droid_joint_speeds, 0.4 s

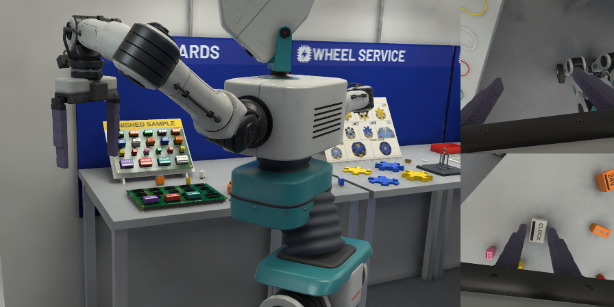R joints 99 94 -110 123 84 -82 -68, 313 -421 33, -1 0 -100, 99 14 -1, 40. L joints 13 118 7 118 124 -94 28, 309 391 270, 0 0 -100, 0 -100 0, 128. Torso joints 302. Base. Camera -524 1145 529, 52 -82 -22, -84 -54 3

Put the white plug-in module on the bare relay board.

[-0.05, -0.02, -0.03, -0.01, -0.04, 0.07, 0.01, 0.69, 0.00, 0.00, 0.00, 0.00, 0.00, 0.00, 0.00, 0.00, 0.000, 0.000, 0.000, 0.000]
